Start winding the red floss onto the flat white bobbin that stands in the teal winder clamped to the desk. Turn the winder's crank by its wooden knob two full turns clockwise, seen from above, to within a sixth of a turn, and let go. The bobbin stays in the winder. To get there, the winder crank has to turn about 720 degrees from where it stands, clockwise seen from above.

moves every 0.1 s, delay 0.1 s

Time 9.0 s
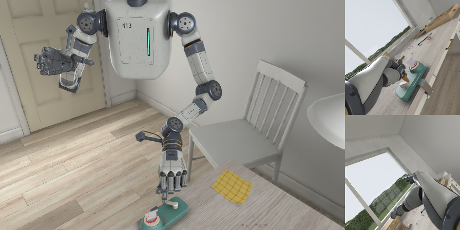C531 R433557414576491435437463431096t515488623i521606624m504606625r487607622l472604602e390613509 L498646382501586449498551586000t537417587i521446626m506466576r491467567l481466561e536610483

L513500517
L517501513
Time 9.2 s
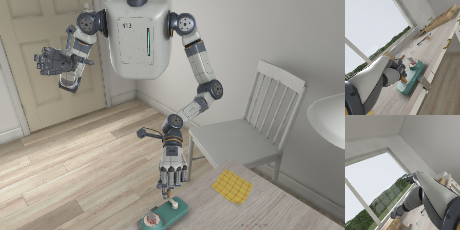C531 R433557414576491435437463431096t515488623i521606624m504606625r487607622l472604602e390613509 L499646387501586449498551586000t537417587i521445626m506466576r491467567l481466561e539610487

L519501508
L518500503
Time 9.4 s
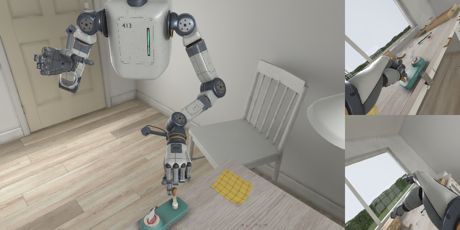C531 R433557414576491435437463431096t515488623i521606624m504606625r487607622l472604602e390613509 L502646390501586449498551586000t537417587i521445626m506466576r491467567l481466561e542610490

L514500499
L509500497
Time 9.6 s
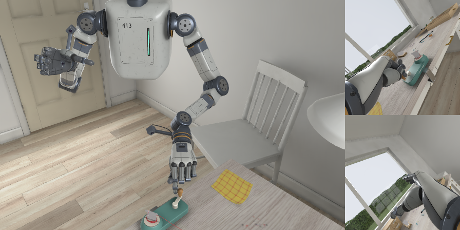C531 R433557414576491435437463431096t515488623i521606624m504606625r487607622l472604602e390613509 L506646391501586449498551586000t537417587i521446626m506466576r491467567l481466561e545609492

L505500498
L502500499
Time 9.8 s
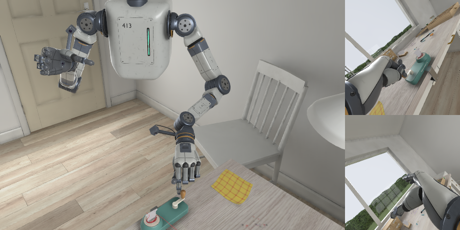C531 R433557414576491435437463431096t515488623i521606624m504606625r487607622l472604602e390613509 L509646390501586449498551586000t537417587i521446626m506466576r491467567l481466561e546608492

hold
hold
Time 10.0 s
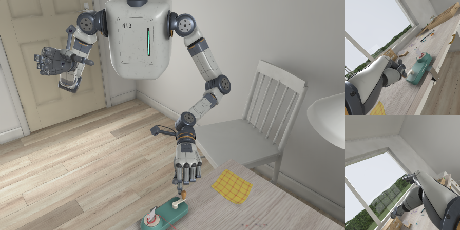C531 R433557414576491435437463431096t515488623i521606624m504606625r487607622l472604602e390613509 L509646390501586449498551586000t537417587i521446626m506466576r491467567l481466561e546608492

hold
hold
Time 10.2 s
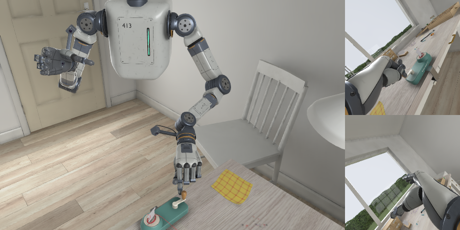C531 R433557414576491435437463431096t515488623i521606624m504606625r487607622l472604602e390613509 L509646390501586449498551586000t537417587i521446626m506466576r491467567l481466561e546608492

L497489504t497520521i500487500m500495523r499498522l500500517e507495499
L495477509t483561537i501474500m498455549r496462552l496479543
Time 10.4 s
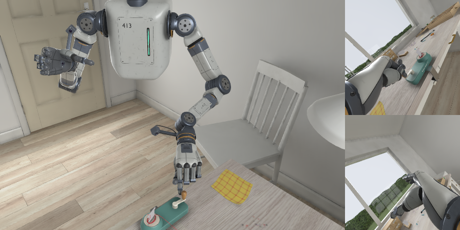C531 R433557414576491435437463431096t515488623i521606624m504606625r487607622l472604602e390613509 L509646390501586449498551586000t537417587i521446626m506466576r491467567l481466561e546608492

L496465511t482573535i501463500m498443544r495442550l492450546
L497457513t481578517i500459499m499438524r497433530l492432523
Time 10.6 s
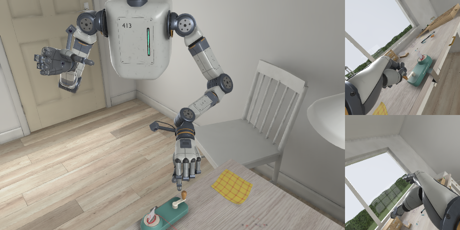C531 R433557414576491435437463431096t515488623i521606624m504606625r487607622l472604602e390613509 L508641392501586449498551586000t534434607i521435626m505459602r490464592l479466581e549606492

L499452515t490548501r500456506l497453502
L501454517t495525497m500481499r501481499l500480494e519483498
